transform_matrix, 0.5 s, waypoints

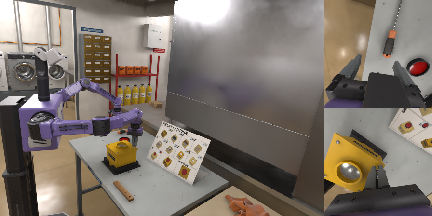R 583 -68 165, 0 0 -100, 91 -41 0, 8. L 538 521 92, 0 0 -100, 41 -91 0, 94. Base. Camera 300 -1344 809, 32 90 -28, 95 -31 8
right matrix: 0.407 0.913 -0.001 0.583 0.913 -0.407 0.003 -0.068 0.002 -0.002 -1.000 0.165; gripper: 0.008
left matrix: 0.910 0.414 -0.001 0.538 0.414 -0.910 0.001 0.521 0.000 -0.001 -1.000 0.092; gripper: 0.094
base: 0.000 0.000 0.000

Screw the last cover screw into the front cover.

right matrix: 0.408 0.913 -0.001 0.583 0.913 -0.408 0.004 -0.067 0.003 -0.003 -1.000 0.150; gripper: 0.000
